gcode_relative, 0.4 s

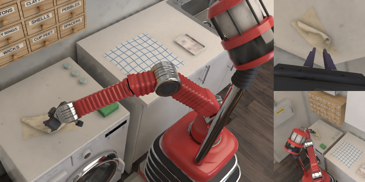R 545 591 918, 61 9 -79, -35 92 -17, 30. Camera -255 931 2120, 42 -50 -76, -69 -72 10

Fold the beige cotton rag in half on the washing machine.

G91 G1 X19.2 Y2.4 Z3.3 A4.1 B5.7 C-13.9 S34.4
